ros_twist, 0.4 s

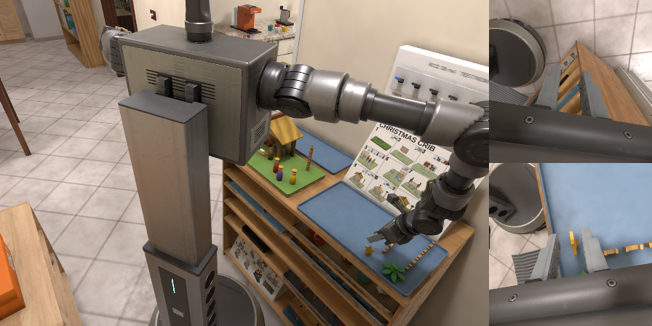R 179 -553 97, 23 45 -86, 89 -45 0, 29. L 421 380 134, 1 0 -100, 100 -4 1, 25. Base. Camera -609 -432 862, 73 33 -59, 43 -90 4

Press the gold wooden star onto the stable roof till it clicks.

right_twist: {linear: {x: -0.002, y: -0.004, z: -0.006}, angular: {x: 0.00, y: 0.00, z: 0.00}}
right_gripper: {position: 0.029}
left_twist: {linear: {x: 0.000, y: 0.000, z: 0.000}, angular: {x: 0.00, y: 0.00, z: 0.00}}
left_gripper: {position: 0.025}
cmd_vel: {linear: {x: 0.000, y: 0.000}, angular: {z: 0.000}}
